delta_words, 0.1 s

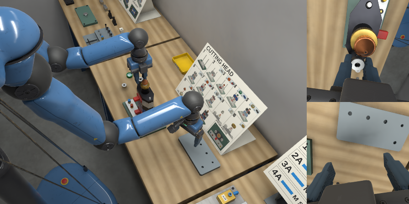R 137 973 588, 0 100 0, 74 0 -67, 94. L -55 893 828, 0 100 0, -90 0 -43, 25. Base. Camera 1105, 0 79 62, 100 0 0

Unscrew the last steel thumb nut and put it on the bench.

R left 2 away 1 tipaway 1 ccw 1 tipright 1 L left 1 up 3 away 1 tipaway 0 close 25 B500500500
